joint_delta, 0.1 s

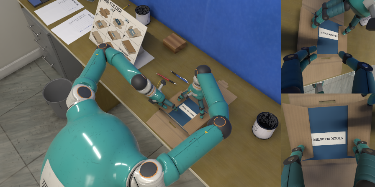R joints 119 35 -80 70 104 -91 -30, 544 -9 42, -21 1 -98, 0 100 1, 126, tips 0 -73 146, 12 74 146, -12 74 146. L joints 95 63 -56 141 -122 76 17, 443 35 91, 43 -43 -79, 1 -88 48, 56, tips 0 36 144, 12 -37 146, -12 -37 146. Torso joints 331. Base. Camera -125 -554 1302, 34 50 -80, 77 -63 -7

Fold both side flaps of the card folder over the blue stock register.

R494502500501500505496500t500502501i500500500m500500500 L527461490500512568606508t500505498i500497497m500498497
